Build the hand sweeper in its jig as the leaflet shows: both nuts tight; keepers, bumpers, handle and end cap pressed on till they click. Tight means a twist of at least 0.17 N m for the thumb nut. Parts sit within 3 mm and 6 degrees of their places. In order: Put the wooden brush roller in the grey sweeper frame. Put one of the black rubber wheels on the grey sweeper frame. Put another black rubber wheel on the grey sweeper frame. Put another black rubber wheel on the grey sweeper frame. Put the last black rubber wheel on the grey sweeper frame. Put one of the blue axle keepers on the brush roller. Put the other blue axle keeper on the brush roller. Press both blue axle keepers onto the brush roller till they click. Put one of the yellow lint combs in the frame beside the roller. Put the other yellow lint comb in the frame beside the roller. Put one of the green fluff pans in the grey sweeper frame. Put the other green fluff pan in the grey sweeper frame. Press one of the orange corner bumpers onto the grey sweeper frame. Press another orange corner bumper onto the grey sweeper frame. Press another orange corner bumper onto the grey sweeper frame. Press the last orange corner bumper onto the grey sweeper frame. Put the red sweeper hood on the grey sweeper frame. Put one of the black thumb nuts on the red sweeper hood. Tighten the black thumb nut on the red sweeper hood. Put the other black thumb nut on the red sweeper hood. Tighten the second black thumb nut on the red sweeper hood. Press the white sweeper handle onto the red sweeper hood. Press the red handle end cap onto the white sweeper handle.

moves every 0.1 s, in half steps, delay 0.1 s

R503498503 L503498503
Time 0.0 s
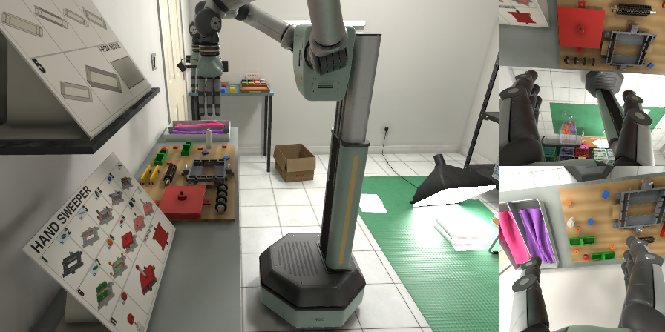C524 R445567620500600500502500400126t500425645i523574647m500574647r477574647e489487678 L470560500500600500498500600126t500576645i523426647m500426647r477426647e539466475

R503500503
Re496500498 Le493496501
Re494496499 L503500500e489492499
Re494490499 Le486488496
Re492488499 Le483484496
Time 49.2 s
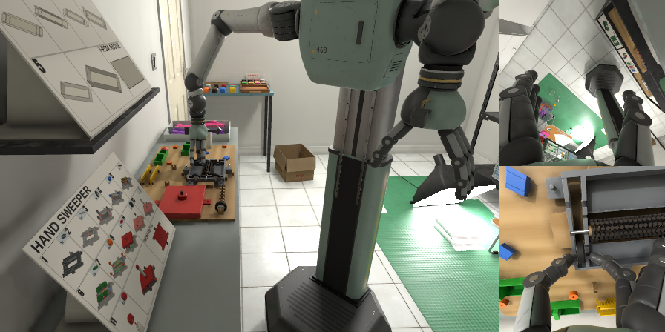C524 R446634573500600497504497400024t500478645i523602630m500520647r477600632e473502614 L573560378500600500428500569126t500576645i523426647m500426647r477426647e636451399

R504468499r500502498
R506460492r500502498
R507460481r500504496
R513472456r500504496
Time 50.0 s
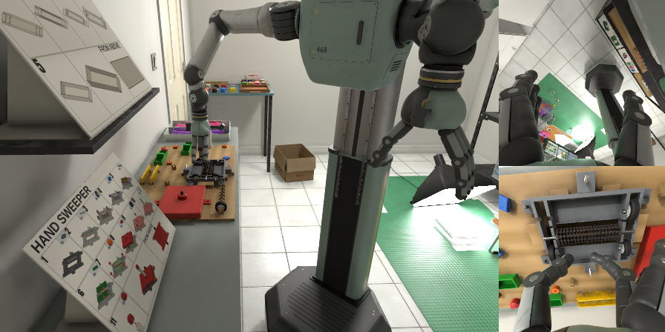C524 R452624554500600497503497400024t500478645i523602629m500520647r477600631e471502612 L573560378500600500428500569126t500576645i523426647m500426647r477426647e636451399

R542490385
R543490386502500499500e437524405
R541492386e438522388
R537492381e445520380
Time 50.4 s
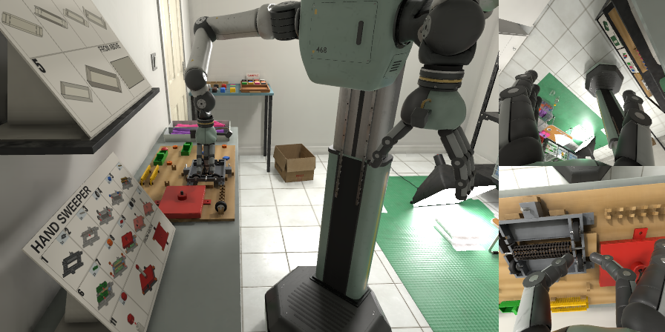C524 R461623529500600498504498400024t500478645i523602629m500520647r477600631e457509595 L573560378500600500428500569126t500576645i523426647m500426647r477426647e636451399

R539494384
R539492384501500502500
R539494384
R537496388
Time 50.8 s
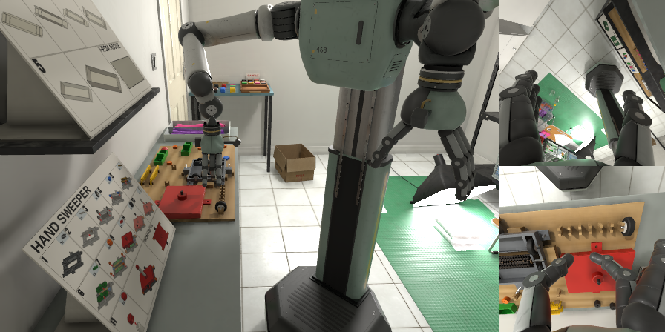C524 R469622503500600499504499400024t500478645i523602629m500520647r477600631e448513568 L573560378500600500428500569126t500576645i523426647m500426647r477426647e636451399

R535500395502500499500e496514379
R526510421e503512404
R516524450e507516437
R509532480
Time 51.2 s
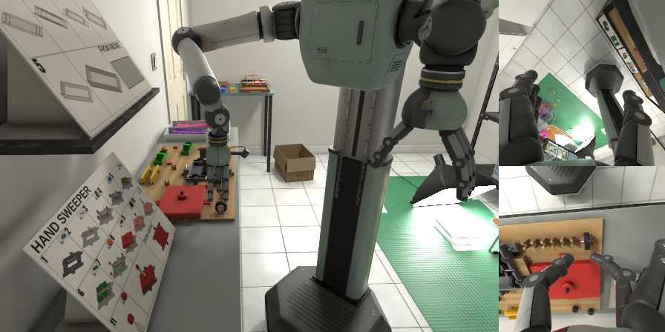C524 R476623483500600501504501400024t500478645i523602629m500520647r477600631e447517543 L573560377500600500428500569126t500576645i523426647m500426647r477426647e636451399

R502534496
R501524504
hold
hold
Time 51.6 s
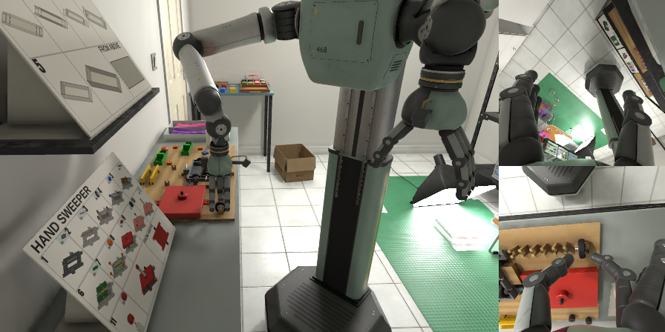C524 R477629482500600501504501400024t500478645i523602629m500520647r477600631e448521539 L573560378500600500428500569126t500576645i523426647m500426647r477426647e636451399

R498500501
hold
hold
R503498503
hold
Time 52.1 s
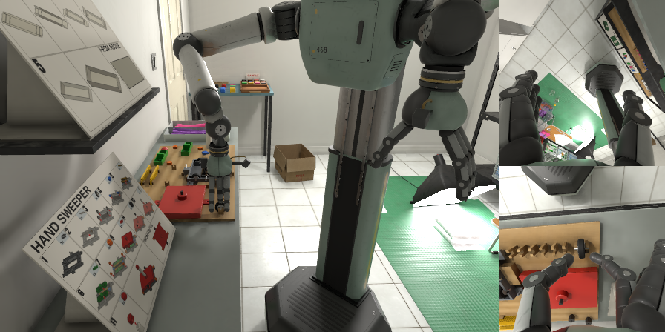C524 R476630482500600500504500400024t500478645i523602629m500520647r477600631e448521539 L573560378500600500428500569126t500576645i523426647m500426647r477426647e636451399

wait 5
R500498503
hold
R500500503
hold
hold
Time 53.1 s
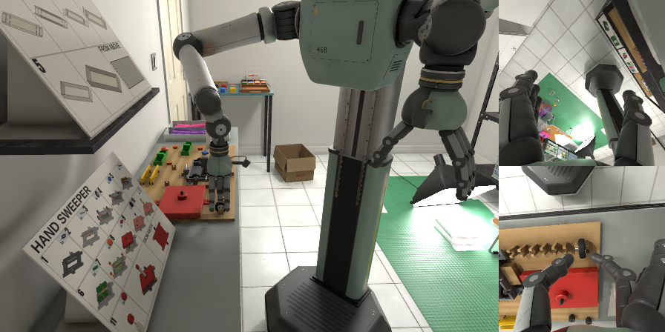C524 R476630482500600500504500400024t500478645i523602629m500520647r477600631e448521539 L573560378500600500428500569126t500576645i523426647m500426647r477426647e636451399

R497510500t500502500m500497500r500503498
R497522500t500505500m500494500
R498524501
R500518500t500505500m500494500
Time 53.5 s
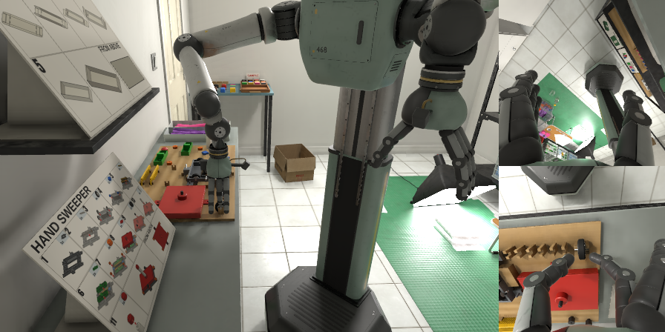C524 R476632482500600501504501400021t500480645i523602629m500518647r477601630e449522539 L573560378500600500428500569126t500576645i523426647m500426647r477426647e636451399

R500508500t500505500m500494500
R501502502t500505500m500494500
Rt500505500m500494500
Rt500502499m500496498
